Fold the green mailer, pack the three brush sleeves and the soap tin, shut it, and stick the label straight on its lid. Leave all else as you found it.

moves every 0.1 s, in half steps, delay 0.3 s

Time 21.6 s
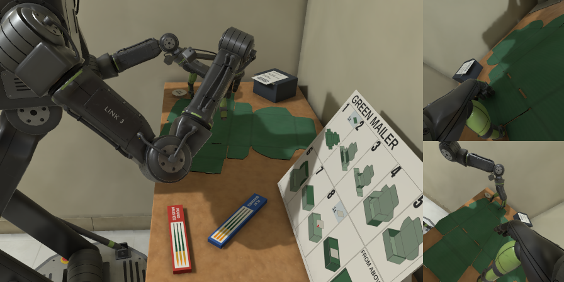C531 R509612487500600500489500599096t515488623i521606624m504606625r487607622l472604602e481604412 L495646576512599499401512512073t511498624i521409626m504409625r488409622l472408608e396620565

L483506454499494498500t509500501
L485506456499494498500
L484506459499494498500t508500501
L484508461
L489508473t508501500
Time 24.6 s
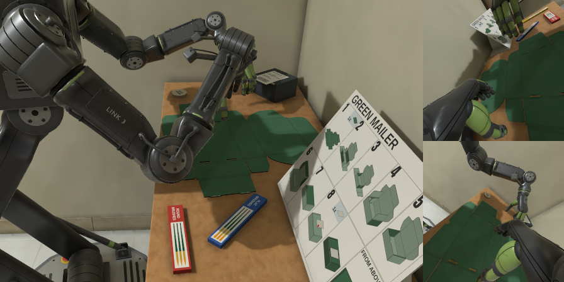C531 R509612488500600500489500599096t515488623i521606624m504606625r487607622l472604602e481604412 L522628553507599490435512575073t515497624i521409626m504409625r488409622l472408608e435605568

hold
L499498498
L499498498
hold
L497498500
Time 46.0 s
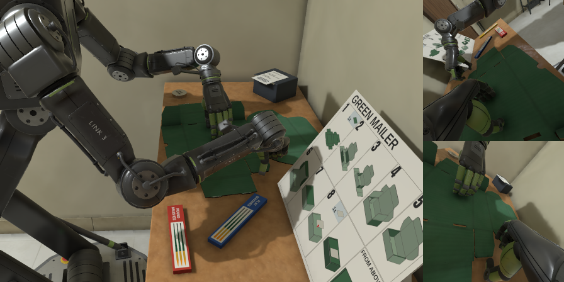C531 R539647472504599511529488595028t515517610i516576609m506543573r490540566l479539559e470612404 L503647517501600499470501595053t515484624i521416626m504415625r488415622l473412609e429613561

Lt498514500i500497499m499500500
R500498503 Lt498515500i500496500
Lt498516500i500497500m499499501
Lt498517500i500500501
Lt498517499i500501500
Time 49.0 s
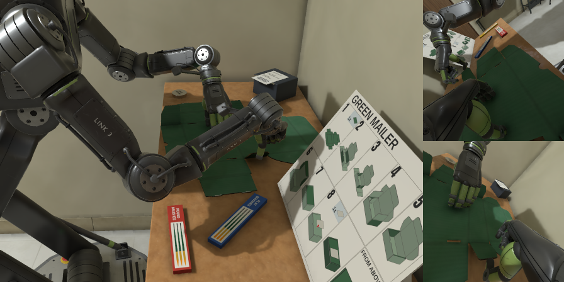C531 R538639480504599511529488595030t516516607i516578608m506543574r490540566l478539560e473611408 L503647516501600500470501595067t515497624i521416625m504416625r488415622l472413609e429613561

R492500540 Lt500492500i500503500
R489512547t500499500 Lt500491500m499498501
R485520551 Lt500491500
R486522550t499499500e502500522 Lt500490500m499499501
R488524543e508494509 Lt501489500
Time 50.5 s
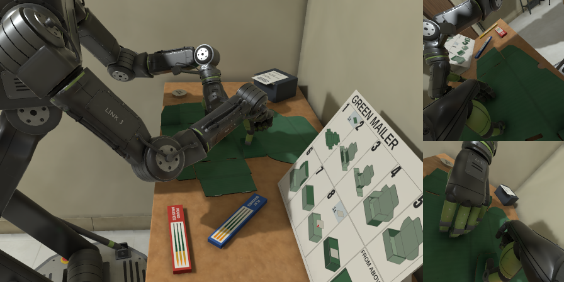C531 R533643502504599511529488595030t516515607i516578608m506543574r490540566l478539560e476609418 L503647517501600499470501595058t515489624i521417625m504413625r488415622l472413609e429613562

R510478456 Li500499500m499503500
R504478473t501500500 Lt500497500
R502486490
Lt500497500
Lt501498501i500501500m500503501
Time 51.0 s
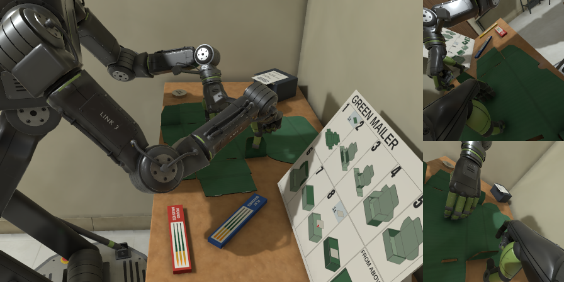C531 R536637487504599512530488595030t515515607i516578608m506543574r490540566l478539560e477607408 L503647517501600500470500595058t515488624i521415625m504415625r488415622l472413609e429613561

hold
R488492494 Lt501499500
R466480484
R443474471 Lt500499500
R426474462 Lt500499500
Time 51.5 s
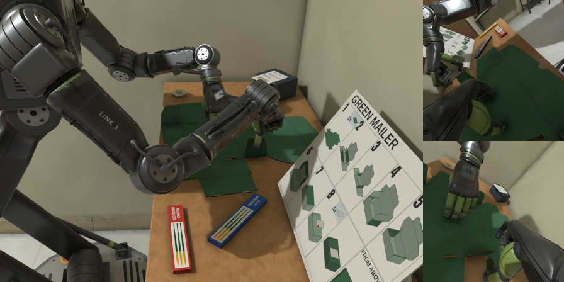C531 R536635486504599512530488595030t516515607i516578608m506543574r490540566l478539560e477607407 L503647517501600500470500595058t515489625i521416625m504415625r488415622l472413609e429613561

R413482457 Lt500500501
R409492455
R408498454 Lm500502500
R408498454 Lt500501500
R409504455
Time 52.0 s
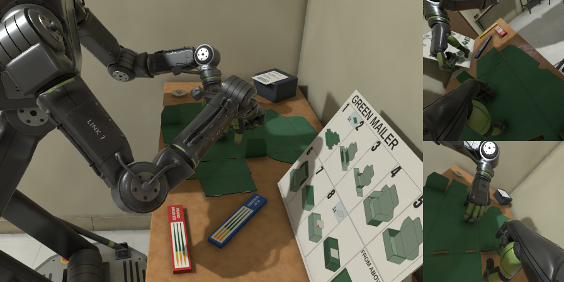C531 R521629477505599512530488595030t516515607i516578608m506543574r490540566l478539560e469610394 L503647516501600500470501595058t515489624i521416625m504416625r488415622l472413609e429613561

R416512457e432496439
R434532466 Li500499500
R462560482 Lt500502499
R485572494
R496568501
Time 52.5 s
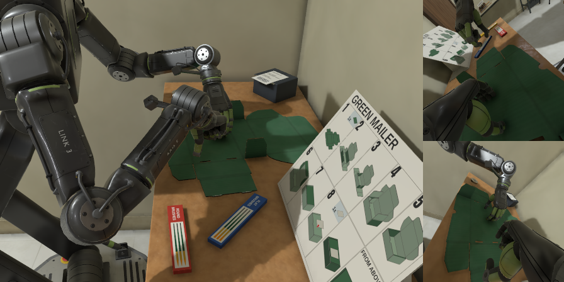C531 R496630465505599512530488595030t516515607i516578608m506543574r490540566l478539560e452610375 L503647516501600500470500595058t515490625i521416625m504416625r488415622l472413609e429613561

R498548501 Lt501502500
R500522500 Lt501502501
Lm500501501
hold
Lt501503501
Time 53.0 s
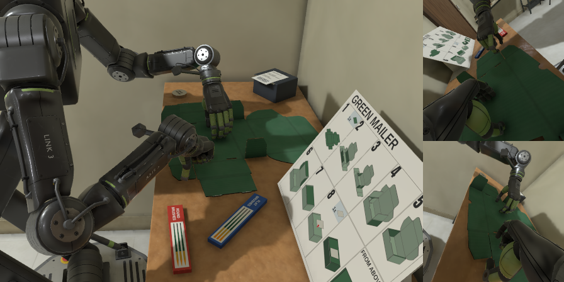C531 R491647462504599512529488595030t516515607i516578608m506543574r490540566l478539560e442611372 L503647516501600499470501595059t515490623i521416625m504416625r488415622l472413609e429614561

R500506503
R500518503
R500522503
R498518504
R498510507 Lt501504500m500500501
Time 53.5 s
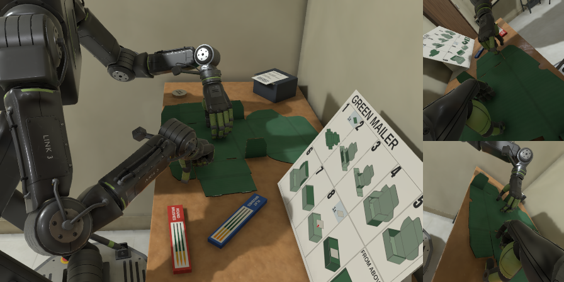C531 R491648462504599511529488595030t516515607i516578608m506543574r490540566l478539560e441611372 L503647516501600500470500595059t515490625i521415625m504416625r488415622l472413609e429613561

R497504513
R497504518
R497504518 Lt501504500m501499500
R496502514
R496500511
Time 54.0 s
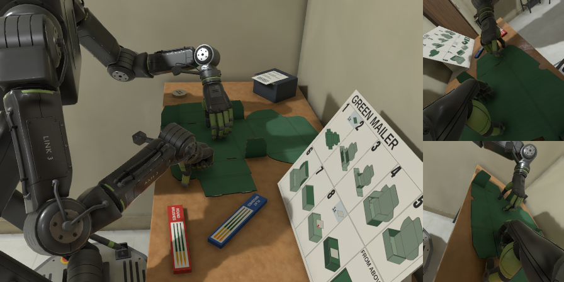C531 R491651463504599511529488595030t516516607i516578608m506543574r490540566l478539560e441612373 L503647516501600500470500595059t515490625i521415625m504416625r488415622l472413609e429613561

R498496510 Lm500498501
R498492510t502502500
R498484510
R499474508t502503499
R498470510t502503498 Lm500497501
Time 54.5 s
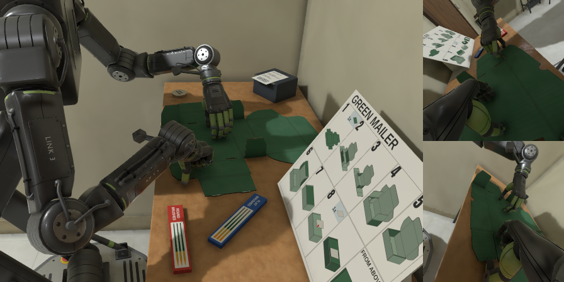C531 R490651464504599511529489595032t515514608i516578608m506543574r490540566l478539560e441613375 L503647516501600500470500595060t515491624i521415625m504417625r488415622l472413609e429613561

R497468513t502503498 Lt502501500
R498470517t502503498
R496470521e510508518
R496472524e510512522 Lt502500500m499496501
R496472529e516512526
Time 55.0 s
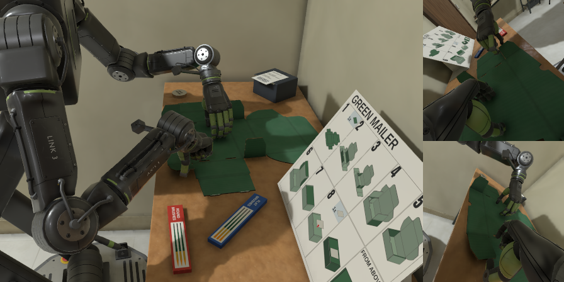C531 R490644466504599511529488595030t516515607i516578608m506543574r490540566l478539560e443613375 L503647517501600500470500595061t515492624i521416625m504417625r488415622l472413609e429613561

R494476533e517512530 Lm499496501
R493480536e514514533 Li500501500
R492486538t499499500
R490490539 Lt502500500m499496501
R490500542 Lt502499501i500501501
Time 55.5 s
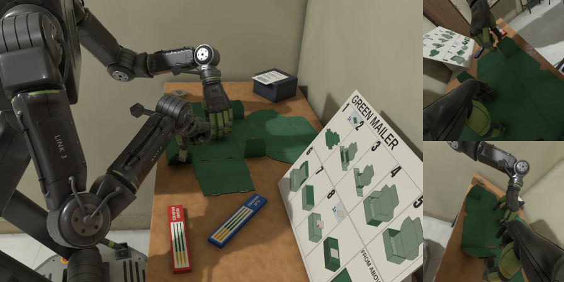C531 R488638472504599511529488595028t517517606i516578608m506543574r490540566l478539560e447616381 L503647517501600500470501595061t515492624i521415625m504416625r488415622l472413609e429614561

R488514549t500499500 Lm499495501
R488520551t500499500
R488520549 Li500501500
R490524544t500499500
R492530538 Lm500498501
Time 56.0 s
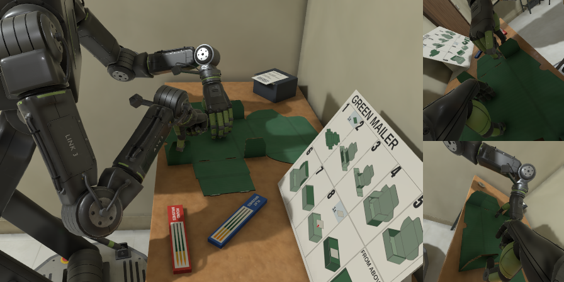C531 R486638484504599511529488595029t516516607i516578608m506543574r490540566l478539560e449620391 L503647517501600500470501595061t515491625i521415626m504415625r488415622l472413609e429613561

R493536529
R494538521 Lt502499500
R498516507 Li500502500
R501478489 Lm500499501
R509454470
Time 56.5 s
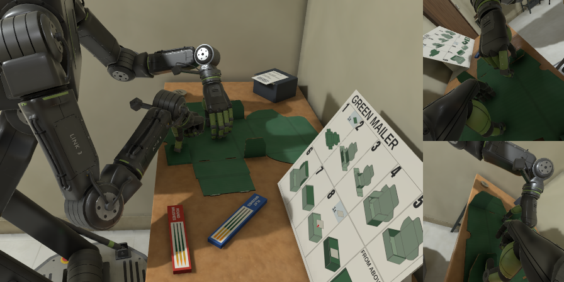C531 R483646494504599511529488595030t516516607i516578608m506543574r490540566l478539560e447624400 L503647517501600500470500595062t515491625i521415626m504414625r488415622l472413609e429613561

R512454454 Li500502499
R513466443
R515482439e496480447 Lt502498500m500500501
R511488444 Li500499500
R510480456
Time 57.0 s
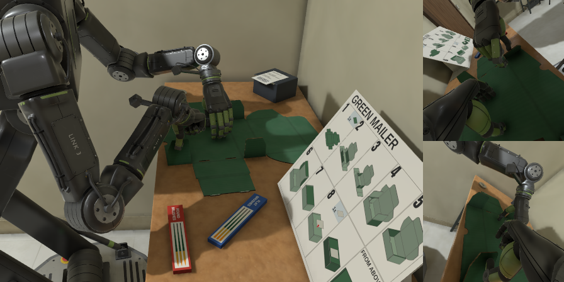C531 R485640487504599512530488595030t516516607i516578608m506543574r490540566l478539560e448622396 L503647517501600500470501595061t515492624i521417625m504414625r488415622l472413609e429613561

R509478472
R504488489 Lt502497500
R502496499
Lm500501500
hold
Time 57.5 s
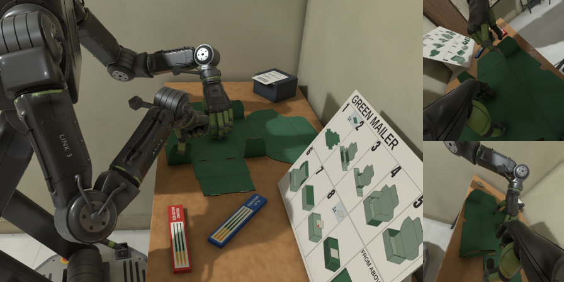C531 R488635475504599512529488595030t516516607i516578608m506543574r490540566l478539560e448617384 L503647517501600500470501595061t515492624i521416625m504415625r488415622l472413609e429613561

Lt502496501m500501501
hold
R500502500 Li500499501m500502501
hold
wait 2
R487490506488510504500
